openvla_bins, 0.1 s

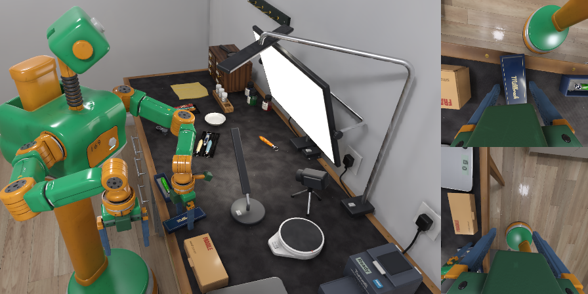R -227 240 878, -4 80 59, -95 16 -28, 80. L -115 231 1165, -3 80 60, -54 -52 66, 65. Camera 902, 4 -80 -60

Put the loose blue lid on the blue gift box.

128 128 128 128 128 128 255 128 128 128 128 128 128 206
